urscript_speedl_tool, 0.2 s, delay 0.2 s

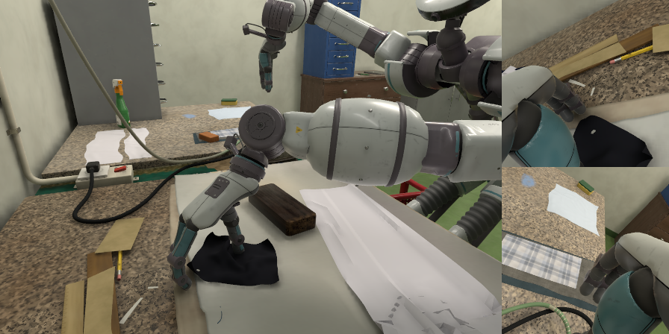R 56 169 1208, 1 100 -1, -7 1 100, 52, tips 22 21 153, 30 94 154, 6 94 154. L -79 382 494, 0 100 -3, 74 2 67, 107, tips 21 6 153, 30 -122 155, 6 -122 154. Camera 402, -1 37 93, 100 2 0

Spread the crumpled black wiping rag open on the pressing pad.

speedl(in_tool([0.000, 0.000, 0.000, 0.00, 0.00, 0.00]), a=5) # right
rq_move(142) # right
set_thumb([0.000, 0.000, 0.000]) # right
set_index([0.000, 0.000, 0.000]) # right
set_middle([0.000, 0.000, 0.000]) # right
speedl(in_tool([-0.019, 0.007, -0.119, 0.01, -0.01, 0.04]), a=5) # left
rq_move(24) # left
set_thumb([0.000, 0.000, 0.000]) # left
set_index([0.000, 0.000, 0.000]) # left
set_middle([0.000, 0.000, 0.000]) # left
